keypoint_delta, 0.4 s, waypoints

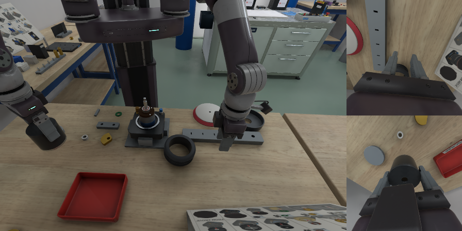R -380 365 321, 0 100 0, 87 0 -49, 77. L 165 403 314, 0 100 0, -6 0 -100, 36. Base. Camera 499, 1 68 73, 100 -2 0

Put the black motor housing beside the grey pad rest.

R487557496508500493490500503 L500500500 B500500500
